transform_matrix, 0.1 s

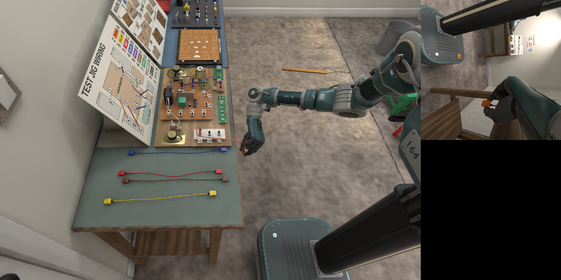R 317 -322 710, 54 36 -76, -50 86 5, 3, tips 15 34 124, 16 60 125, 6 45 63, -10 42 56, -22 42 51. Base. Camera 478 207 1550, -3 -57 -82, -100 3 1
matrix: -0.672 -0.502 0.544 0.317 -0.351 0.863 0.363 -0.322 -0.652 0.053 -0.756 0.710; gripper: 0.003; thumb: 0.015 0.034 0.124; index: 0.016 0.060 0.125; middle: 0.006 0.045 0.063; ring: -0.010 0.042 0.056; little: -0.022 0.042 0.051
base: 0.000 0.000 0.000

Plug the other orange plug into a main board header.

matrix: -0.661 -0.469 0.585 0.310 -0.322 0.882 0.343 -0.321 -0.678 0.038 -0.734 0.735; gripper: 0.000; thumb: 0.016 0.048 0.120; index: 0.018 0.047 0.121; little: -0.021 0.041 0.051
